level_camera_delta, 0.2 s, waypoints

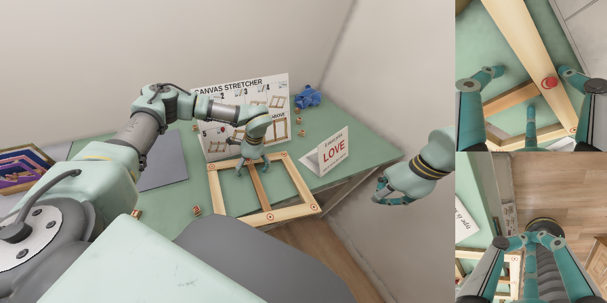R 454 468 226, -1 100 1, -20 1 -98, 0, tips 0 -6 146, 4 3 147, -5 3 147. L 89 550 410, 0 100 0, -20 0 98, 99, tips 0 58 147, 50 -29 147, -50 -29 147. Base. Head 27 48. Camera 1420, 0 75 66, 100 0 0

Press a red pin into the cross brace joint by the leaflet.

R500500500500500500548t500529478i464479463m537480462 L499489503500499500501t500500500i500500500m500500500 B500500500 E499499
